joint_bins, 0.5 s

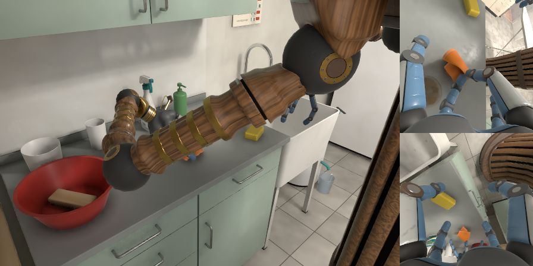R joints 80 89 -110 147 71 -67 -41, 412 -254 156, 10 21 -97, -35 92 16, 135, tips 0 -77 179, 78 0 179, 0 77 179, -77 0 179. L joints 54 56 -86 89 104 -89 93, 598 143 90, -37 -65 -67, -33 -58 74, 0, tips 0 11 176, 116 0 177, 4 -7 174, -116 0 177. Torso joints 460. Camera -154 727 664, 66 -57 -49, -65 -76 1

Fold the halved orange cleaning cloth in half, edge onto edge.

128 128 128 128 128 128 128 176 128 128 128 128 128 128 128 128 128 128 128 128 131 127 127 125 127 127 123 0 128 128 128 128 128 128 128 128 128 128 128 128 127
